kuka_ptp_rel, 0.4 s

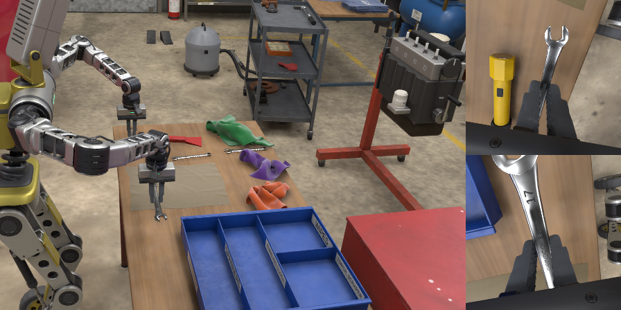R joints 104 56 -114 109 93 -76 141, 418 -255 139, 0 -1 -100, -100 0 0, 17. L joints 97 65 -114 116 85 -73 -38, 381 282 99, 0 -1 -100, -100 -2 0, 10. Torso joints 431. Base. Camera 244 -1706 1130, 24 84 -49, 97 -24 7

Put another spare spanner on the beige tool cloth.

R: PTP_REL {A1 -2.39, A2 -11.32, A3 2.26, A4 -2.92, A5 0.82, A6 1.01, A7 8.34}
R: GRIP(0.3)
L: PTP_REL {A1 0.65, A2 -3.25, A3 1.14, A4 -2.05, A5 1.92, A6 -1.00, A7 0.32}
L: GRIP(0.4)
